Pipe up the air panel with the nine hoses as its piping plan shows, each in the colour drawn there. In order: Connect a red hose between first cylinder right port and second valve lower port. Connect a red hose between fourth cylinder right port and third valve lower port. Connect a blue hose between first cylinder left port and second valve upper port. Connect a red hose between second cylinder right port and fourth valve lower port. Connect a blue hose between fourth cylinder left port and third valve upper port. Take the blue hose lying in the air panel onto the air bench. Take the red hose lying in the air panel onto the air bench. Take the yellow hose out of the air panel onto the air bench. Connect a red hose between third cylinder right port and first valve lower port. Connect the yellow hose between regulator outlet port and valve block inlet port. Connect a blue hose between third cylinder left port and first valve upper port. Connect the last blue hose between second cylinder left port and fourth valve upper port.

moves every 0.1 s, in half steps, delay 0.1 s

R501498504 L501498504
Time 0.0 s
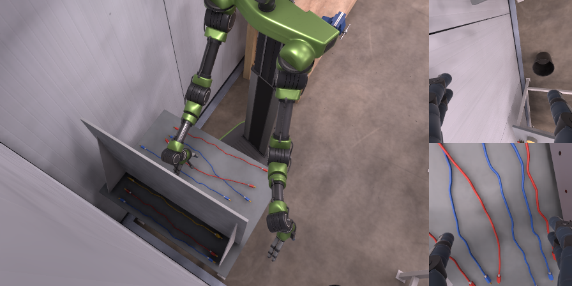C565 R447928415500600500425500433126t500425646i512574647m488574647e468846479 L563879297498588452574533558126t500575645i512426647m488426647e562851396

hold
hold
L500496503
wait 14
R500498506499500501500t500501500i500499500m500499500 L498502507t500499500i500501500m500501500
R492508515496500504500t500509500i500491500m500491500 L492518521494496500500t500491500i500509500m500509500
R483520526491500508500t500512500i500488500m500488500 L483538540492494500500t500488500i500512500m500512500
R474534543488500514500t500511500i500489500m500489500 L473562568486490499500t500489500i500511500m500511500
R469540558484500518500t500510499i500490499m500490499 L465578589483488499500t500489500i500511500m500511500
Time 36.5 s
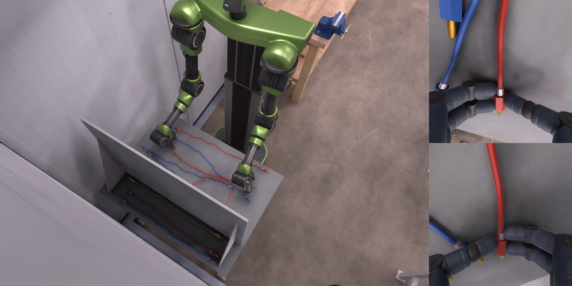C565 R411962465479597515418491443007t500489626i512512628m488513630e456876511 L538962393521596483532509594008t500513627i512487629m488487630e554876458

R501498502t500507496i500494498 L500498500
R501492502501500502500 L500494500
R501488502497500504500t500508495i500493497m500491495 L501488502496500502500
R501480502496500506500t500509495 L501482502495500503500
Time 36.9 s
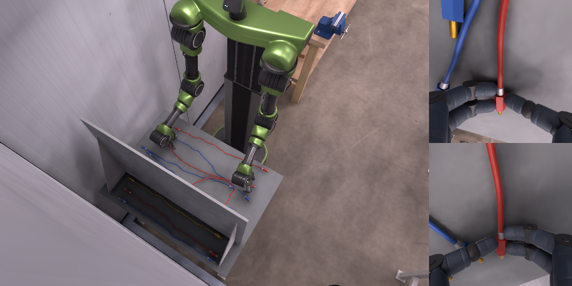C565 R411962465479596515418491443006t500489626i512512629m488512630e456876511 L537962393521596483532509594008t500513628i512488630m488488630e554876459

R502474504494500510500i500492496m500491495 L502474504493500504500t500497499i500502499m500503499
R502466504493500513500t500509496m500490495 L502468504490500503500i500503499
R502462504491500513500t500509495i500491495 L501462502488500504500t500496498m500504498
R501470502t500510495i500490495m500489494 L501470502490500503500t500495498i500504498
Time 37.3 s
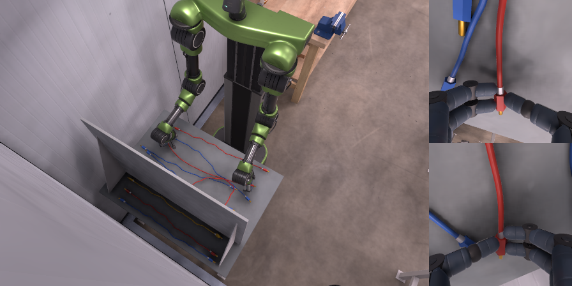C565 R411958465475596513419486444005t500490626i512512630m488512630e459876514 L537958393520596480532513594007t500513628i512488630m488488631e556876462

Lm500505498
R500492500497502504500t500511494i500489495m500488493 Lt500495497i500505497m500506497
R500498500 Lt500494497
Rt500512492i500488493m500487492 Li500506497
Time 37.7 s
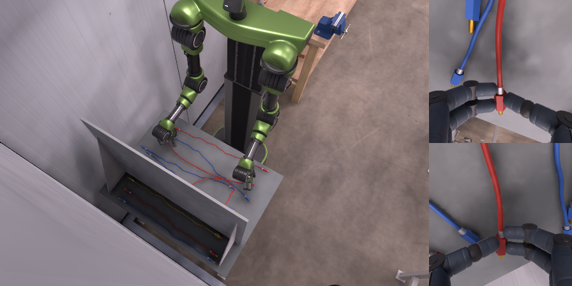C565 R411955465471595510419481444005t500490626i512511630m488512631e461876517 L537955393519595476532517593006t500512628i512488630m488488631e557876465

R501500502500500500500 Lt500493496m500507496
hold
hold
R506480495495498507500 L497478504495508503500t500492496i500507497m500508496
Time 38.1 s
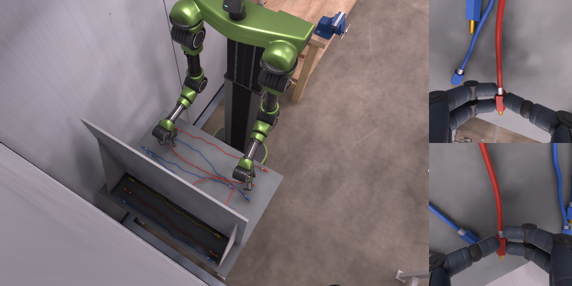C565 R411955465470595510419480445004t500491626i512511630m488512631e461876518 L537955393519595476532517593006t500511628i512488630m488488631e557876465

R508458485490494516500 L494458505488516504500
R506428472484492526500 L487432509481526507500t500492495i500508496m500509495
R501406466480488532500 L480416514476532510500
R496408469480478528500 L475410517473536513500t500491495i500509495m500511494
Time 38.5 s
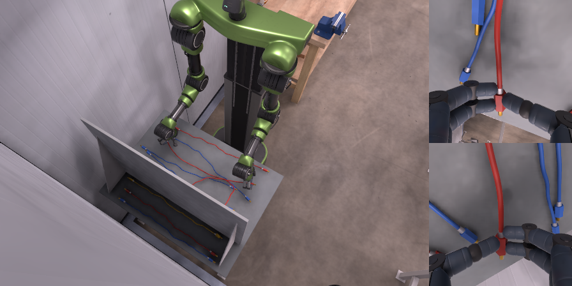C565 R411949462464593505422473444004t500491626i512511630m488512631e463876521 L536950393515594471538522590005t500510627i512488631m488488631e560875469

R490422476483466520500t500513492i500487493m500485492 L469410518473538513500
R487440482487458513500t500515489i500486491m500484490 L464414518474540515500t500490495i500509495
R483448484488452508500t500512492i500488493m500486492 L458420519477542516500t500490494m500512493
R479452486490450507500 L453428521479542515500t500489494i500510495
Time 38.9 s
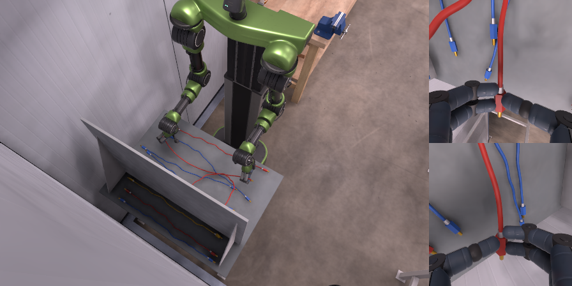C565 R410936457453588490435458436004t500491626i512511630m488512631e466875527 L531935395501590455553537576004t500510627i512489630m488488631e567873479

R478452487491450504500 L449436523479542517500t500489493i500510494m500513492
R476452487493450504500 L444444526481542516500i500511493
R473452487494450501500 L437450527484544517500t500488492m500514492
R471452486494450501500 L431460528486546516500
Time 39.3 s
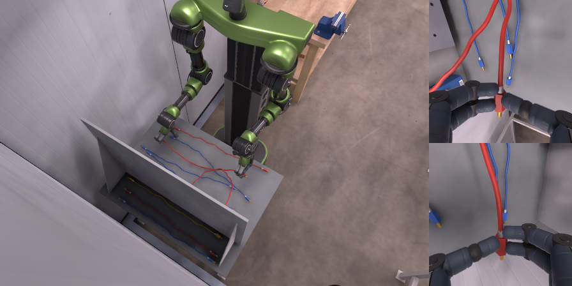C565 R407928454456585472456453424004t500491626i512511630m488512631e469875530 L523924398482583447564550558003t500509627i512490630m488488631e576870484

R468454485496450500500 L424468527487546518500
R465454484496450500500 L418478528490546516500
R465456484497450499500 L413486528492548515500
R464456482496450497500 L406494527495548512500
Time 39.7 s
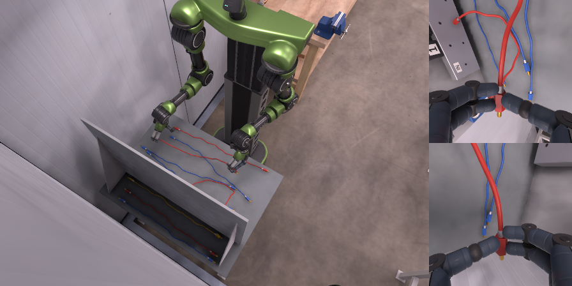C565 R402921452466584459479450416004t500491626i512511630m488512631e469875528 L511919402462577448571560537003t500509627i512490630m488488632e582868484

R462458483499450498500 L402504527496550511500
R462460481501450497500 L396514525499550507500
R460462482503450496500 L392522525500550504500
R461462479505450497500t500514491i500487492m500485491 L387530520503550501500t500485490i500514492m500516490
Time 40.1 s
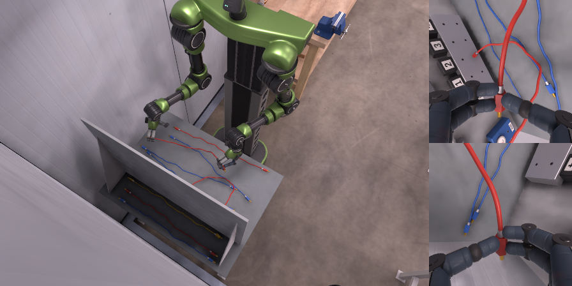C565 R396914448479584450502449414004t500491626i512511630m488512631e466876522 L495919407445573459575564515003t500509627i512490630m488488632e581870478

R459464480505450497500t500516489i500486491m500483490 L385538517503550496500t500486490i500513492
R461466479506450499500t500518487i500484490m500481488 L385544511503548492500t500484488i500514491m500517489
R461470479508450498500t500517488i500485491m500482489 L386548505504548489500t500483487i500516490m500518488
R462472478509450500500i500485490 L388552500502546486500m500519488
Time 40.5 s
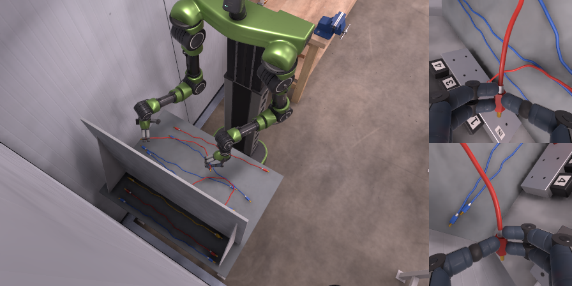C565 R390909445495586449525452416004t500491626i512510630m488512631e458876515 L477925410438574476577563495003t500509627i512490631m488488632e572874468

R462474478510452502500t500518487i500484490m500481488 L392554494502546481500t500482486i500516489
R464476478511452504500t500517488i500485491m500482489 L397554486497544477500m500519487
R466480477512452505500i500485490m500482488 L403552481496542473500
R468484476513452507500 L409550474495540471500
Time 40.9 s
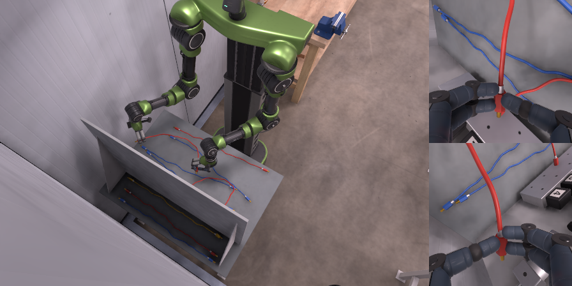C565 R384905441508588454547456423004t500491626i512510630m488512631e450875507 L459934409441580492579556476003t500509627i512490631m488488632e554876458

R470488475513452509500t500514491i500488492m500485491 L415548469492538470500
R473490473514452511500t500513491 L422546461488536468500
R475494472513454512500t500513492i500489493 L429542457486534467500
R478496473511458513500 L442534455483530470500
